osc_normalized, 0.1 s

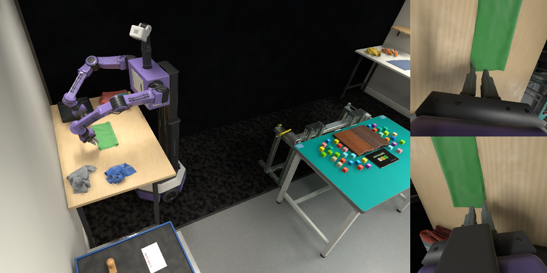R 483 -177 873, -40 26 -88, 89 -11 -44, 16. L 511 95 875, -45 -12 -89, -89 11 44, 16. Base. Camera 761 1651 2219, -47 -60 -65, -83 56 8

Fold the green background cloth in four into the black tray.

[0.000, 0.000, 0.000, 0.000, 0.000, 0.000, 0.66, 0.000, 0.000, 0.000, 0.000, 0.000, 0.000, 0.66, 0.000, 0.000, 0.000]
